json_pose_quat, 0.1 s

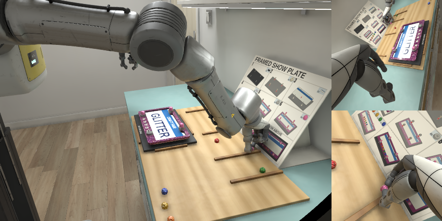R 780 -174 19, 1 0 -100, 82 57 1, 2, tips 17 36 122, 19 63 124, 7 47 74, -11 44 66. L 431 386 211, 0 0 -100, -71 71 0, 18, tips 16 -27 122, 17 -75 124, 7 -47 80, -11 -43 72. Base. Camera 364 -862 500, 17 91 -39, 98 -21 -7
{"right": {"position": [0.780, -0.174, 0.019], "rotation": [0.002, 0.461, 0.887, 0.002], "gripper": 0.002, "thumb": [0.017, 0.036, 0.122], "index": [0.019, 0.063, 0.124], "middle": [0.007, 0.047, 0.074], "ring": [-0.011, 0.044, 0.066]}, "left": {"position": [0.431, 0.386, 0.211], "rotation": [0.002, 0.384, -0.923, -0.001], "gripper": 0.018, "thumb": [0.016, -0.027, 0.122], "index": [0.017, -0.075, 0.124], "middle": [0.007, -0.047, 0.080], "ring": [-0.011, -0.043, 0.072]}, "base": [0.000, 0.000, 0.000]}

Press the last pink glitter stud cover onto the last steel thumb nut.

{"right": {"position": [0.780, -0.174, 0.018], "gripper": 0.000, "thumb": [0.018, 0.041, 0.121], "index": [0.019, 0.059, 0.121], "middle": [0.007, 0.047, 0.073], "ring": [-0.011, 0.045, 0.064]}, "left": {"thumb": [0.015, -0.027, 0.122], "index": [0.017, -0.074, 0.124], "middle": [0.006, -0.047, 0.081]}}
